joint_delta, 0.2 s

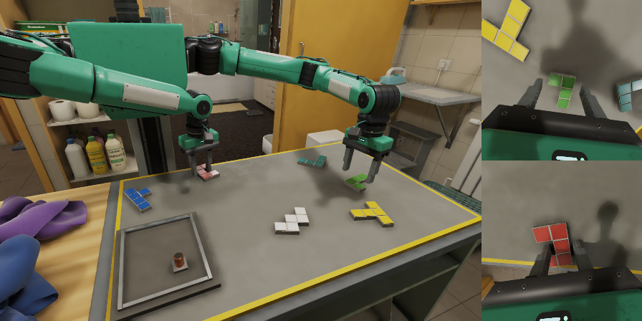R joints 95 -6 -108 104 -90 70 -88, 370 149 32, 0 0 -100, 30 -95 0, 40. L joints 63 70 -62 84 81 -91 -66, 583 562 65, 0 0 -100, -98 -20 0, 68. Torso joints 657. Camera 1032 50 427, -83 29 -48, 33 95 1

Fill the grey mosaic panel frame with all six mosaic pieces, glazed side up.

R499500499500499499500500
